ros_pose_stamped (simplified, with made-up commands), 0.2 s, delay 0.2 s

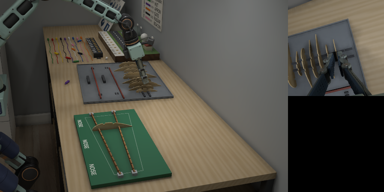R 705 1 926, 33 -2 -94, -6 -100 0, 11. Base. Camera 250 -1455 1537, 27 87 -42, 96 -28 3
pose: {position: {x: 0.7049, y: 0.0008, z: 0.9255}, orientation: {x: 0.985, y: -0.028, z: 0.168, w: 0.003}}
gripper: {position: 0.0110}
base: {forward: 0.0000, left: 0.0000, turn_left: 0.000}

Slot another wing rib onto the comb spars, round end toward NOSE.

pose: {position: {x: 0.7047, y: 0.0007, z: 0.9207}, orientation: {x: 0.985, y: -0.027, z: 0.171, w: 0.001}}
base: {forward: 0.0000, left: -0.0003, turn_left: 0.000}
